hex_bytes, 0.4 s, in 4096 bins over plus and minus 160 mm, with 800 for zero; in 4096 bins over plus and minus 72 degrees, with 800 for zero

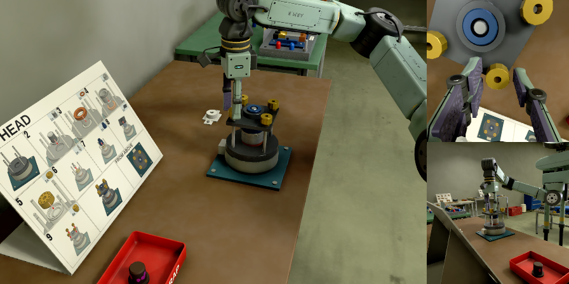R 47 459 851, 0 100 0, 14 0 -99, 36. Base. Camera 643, 0 55 84, 100 1 0

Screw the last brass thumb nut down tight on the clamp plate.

7FD7FD7FB8057F72BFB26800800800
